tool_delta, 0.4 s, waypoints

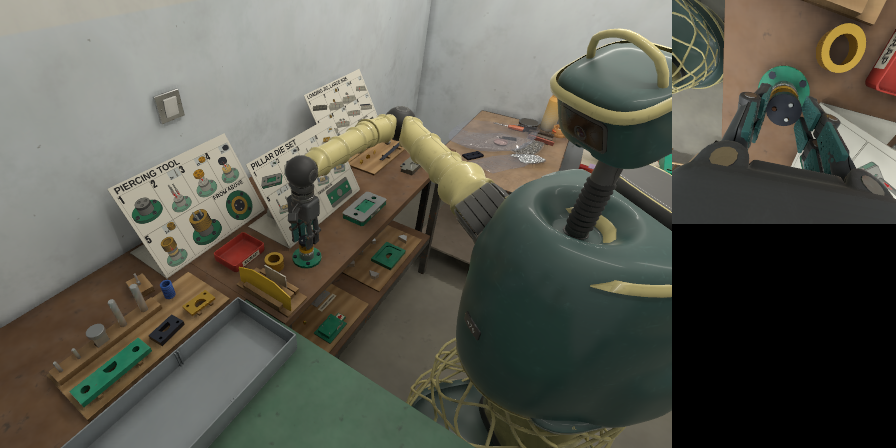R -89 777 890, 0 100 -1, -80 1 60, 42. Base. Camera 866, 0 63 78, 100 0 0

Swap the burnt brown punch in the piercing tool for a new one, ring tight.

R499500488500500500494 B500500500
